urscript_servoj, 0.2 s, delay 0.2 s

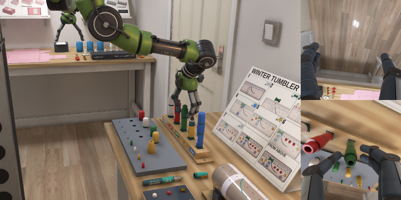R joints 7 19 60 35 -99 60, 539 -213 97, 1 0 -100, 37 -93 0, 38, tips 0 -29 146, 12 27 146, -12 27 147. L joints 65 32 64 -38 -110 -74, 253 741 238, 0 0 -100, -100 0 0, 126, tips 0 75 145, 12 -74 147, -12 -74 147. Torso joints 841. Base. Camera 22 -1178 519, 34 88 -33, 93 -36 2
servoj([0.1212, 0.3264, 1.0505, 0.6069, -1.7198, 1.0507]) # right
rq_move(177) # right
set_thumb([0.000, -0.029, 0.146]) # right
set_index([0.012, 0.027, 0.146]) # right
set_middle([-0.012, 0.027, 0.147]) # right
servoj([1.1349, 0.5508, 1.1154, -0.6689, -1.9218, -1.2897]) # left
rq_move(0) # left
set_thumb([0.000, 0.075, 0.145]) # left
set_index([0.012, -0.074, 0.147]) # left
set_middle([-0.012, -0.074, 0.147]) # left
set_torso([0.841])
set_base([0.000, 0.000, 0.0000])

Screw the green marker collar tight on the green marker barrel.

servoj([0.0526, 0.4507, 0.8592, 0.3049, -1.9365, 0.4667]) # right
rq_move(178) # right
set_thumb([0.000, -0.028, 0.146]) # right
servoj([1.1354, 0.5501, 1.1166, -0.6689, -1.9218, -1.2904]) # left
